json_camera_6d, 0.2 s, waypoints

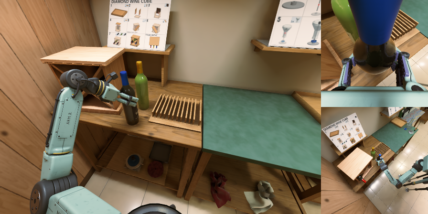R -155 -45 614, 59 20 78, 64 48 -60, 72. Base. Camera 510, 0 -78 -63
{"arm": {"position": [-0.155, -0.045, 0.614], "rotation": [0.496, -0.854, -0.158, 0.637, 0.481, -0.602], "gripper": 0.072}, "base": [0.000, 0.000, 0.000]}

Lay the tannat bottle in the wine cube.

{"arm": {"position": [-0.156, -0.045, 0.615], "rotation": [0.494, -0.855, -0.156, 0.638, 0.479, -0.602], "gripper": 0.063}, "base": [0.000, 0.000, 0.000]}
